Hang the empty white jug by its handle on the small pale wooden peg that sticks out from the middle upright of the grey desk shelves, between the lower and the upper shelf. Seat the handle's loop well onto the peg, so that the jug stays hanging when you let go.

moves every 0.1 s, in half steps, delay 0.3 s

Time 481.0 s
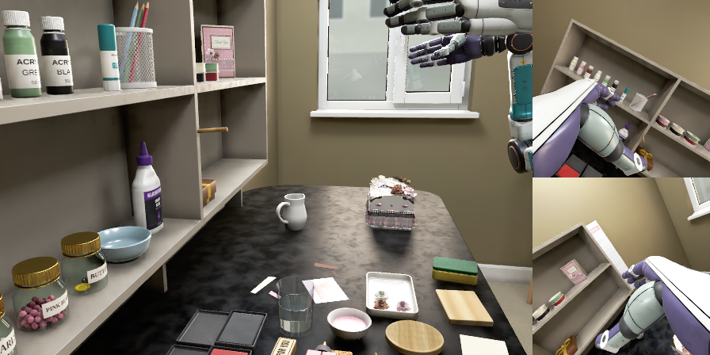C514 R596496549407531479475492597093t515490622i521603619m504605623r487605619l472601598e674563551 L551489411446524581584526548093t515510622i521397619m504395623r487394619l472399598e570532326

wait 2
Ri501500500r500493502l500498501
Ri502500500m501500500r500464501l501481507
Rm502500500r501442485l504457503
Rm502500500r503441464l509440481
Ri501500500r504464462l509453467
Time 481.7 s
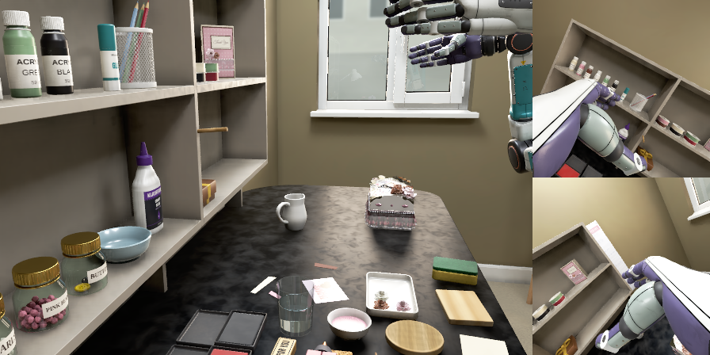C514 R596496549407531479475492597093t515490622i521603619m504605623r487604620l472601599e674563551 L551489411446524581584526548093t515510622i521397619m504395623r487394619l472399598e570532326

Rr503485473
Rl502495489
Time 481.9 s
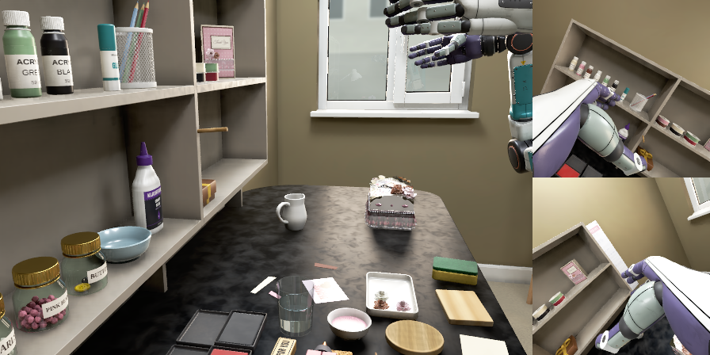C514 R596496549407531479475493597093t515490622i523603619m505605623r487568620l473580605e674563551 L551489411446524581584526548093t515510622i521397619m504395623r487394619l472399598e570532326

Rr500499495l502499498
R490508497l501499497
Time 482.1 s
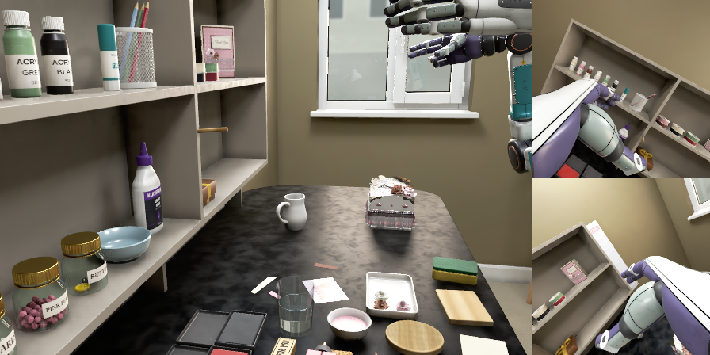C514 R596496549407531479475493597093t515490622i523603619m506605623r490536591l479539586e674563551 L551489411446524581584526548093t515510622i521397619m504395623r487394619l472399598e570532326

R474522491r500500498l501499498
R455540488l501500498
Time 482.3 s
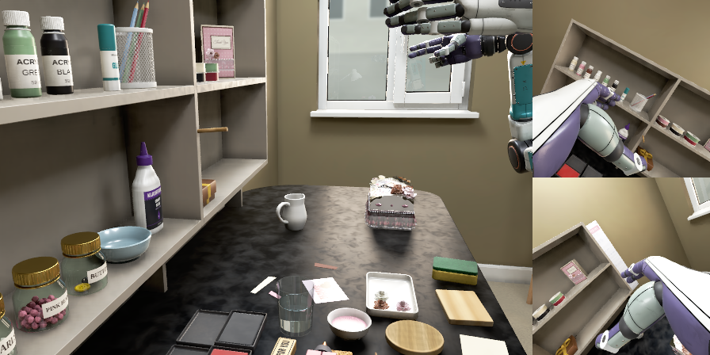C514 R596496549407531479475493597093t515490622i524603619m506605623r491532582l481533574e674563551 L551489411446524581584526548093t515510622i521397619m504395623r487394619l472399598e570532326

R442552487l501500499 L502498499
R434562486508498497500
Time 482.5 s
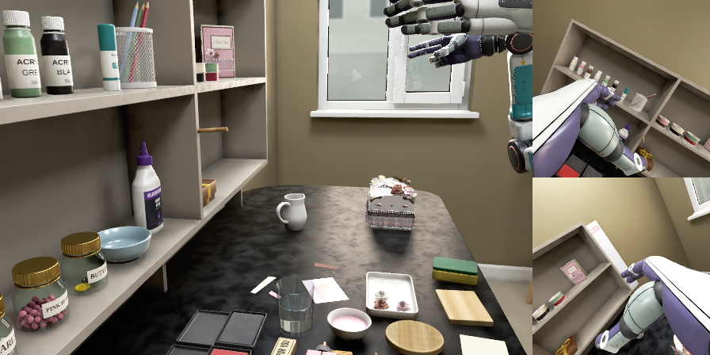C514 R595496549407531479475492597093t515490622i524603619m506605623r491532579l481533573e674563551 L551489411446524581584526548093t515510622i521397619m504395623r487394619l472399598e570532326

R429568487515494494500
R427568491523492491500
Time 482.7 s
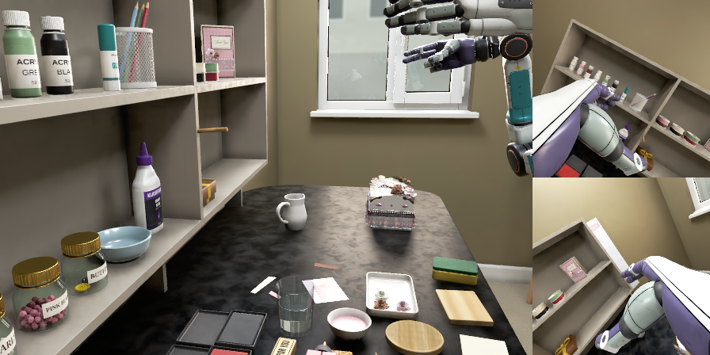C514 R590501548407531479475492597093t515490622i524603619m506605623r491532579l481532572e674565551 L551489411446524581584526548093t515510622i521397619m504395623r487394619l472399598e570532326

R427564493528492487500
R429560497531492485500
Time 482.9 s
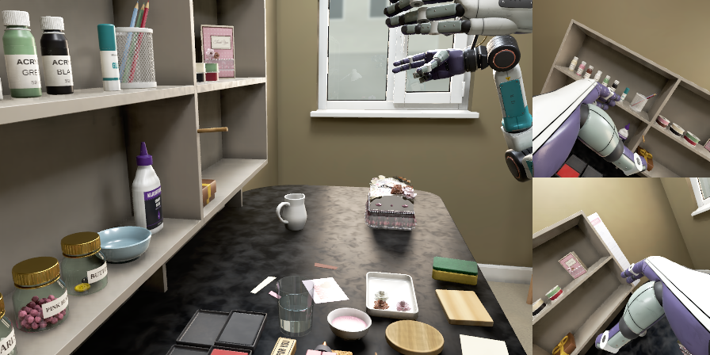C514 R583507546408532479475491596093t515490622i524603619m506605623r491532578l481532571e673569551 L551489411446524581584526548093t515510622i521397619m504395623r487394619l472399598e570532326

R434558500533492484500
R436554506532494482500
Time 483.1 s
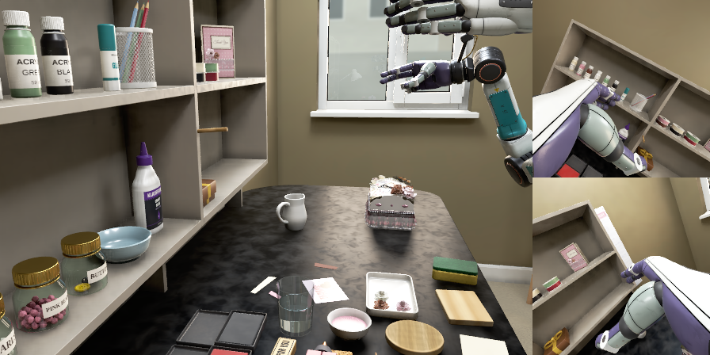C514 R575515545410537479471484594093t515490622i524603619m506605623r491532578l481532571e673571550 L551489411446524581584526548093t515510622i521397619m504395623r487394619l472399598e570532326

R439550511529496482500
R442548515528496480500
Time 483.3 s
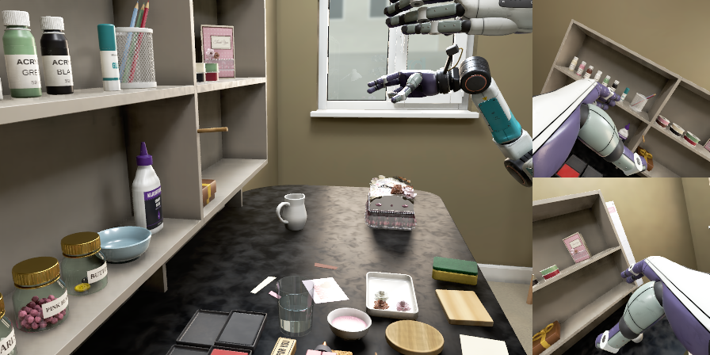C514 R569521545412543480468477592093t515490622i524603619m506605623r491532578l481532571e674570550 L551489411446524581584526548093t515510622i521397619m504395623r487394619l472399598e570532326

R443546516528496477500
R446542517528496477500
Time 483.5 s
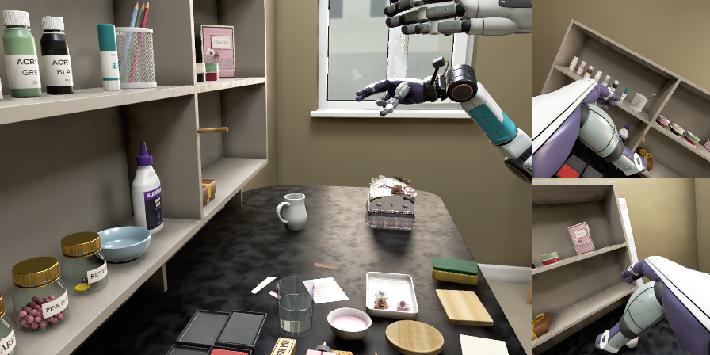C514 R560530546416553485463466587093t515490622i524603619m506605623r491532578l481532571e674567551 L551489411446524581584526548093t515510622i521397619m504395623r487394619l472399598e570532326

R447542516528496477500
R448542517527496476500
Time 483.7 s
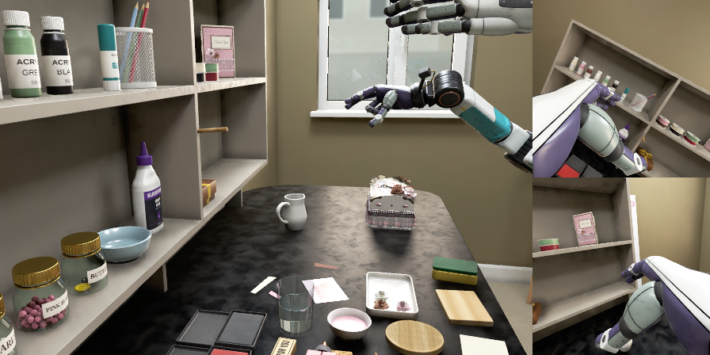C514 R554536547421560489459461582093t515490622i524603619m506605623r491532578l481532571e673561551 L551489411446524581584526548093t515510622i521397619m504395623r487394619l472399598e570532326

R451540520526496474500 L500500500
R453538521524498475500e455428488
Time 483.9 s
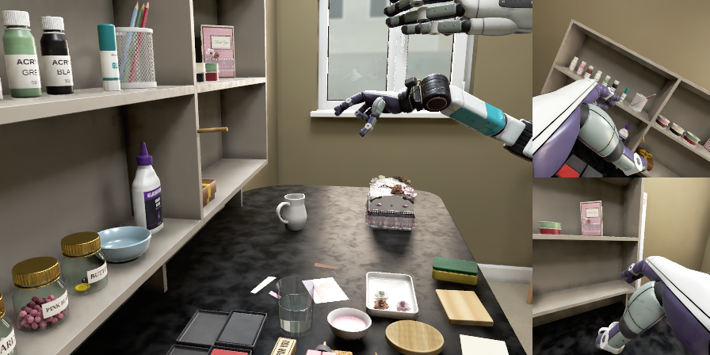C514 R548542549427568495454456577093t515490622i524603619m506605623r491532578l481532571e671553552 L551489411446524581584526548093t515510622i521397619m504395623r487394619l472399598e570532326

R455540523524498475500e448436486
R455540523523496474500e443438482
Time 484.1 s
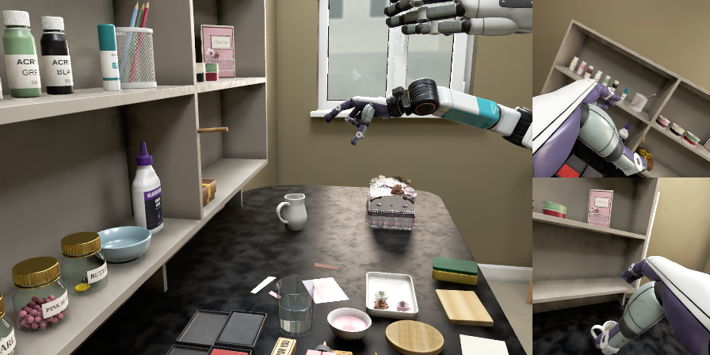C514 R543548552433575501448453571093t515490622i524603619m506605623r491532578l481532571e668544551 L551489411446524581584526548093t515510622i521397619m504395623r487394619l472399598e570532326

R457540523525496473500e439446480
R460542523522496472500
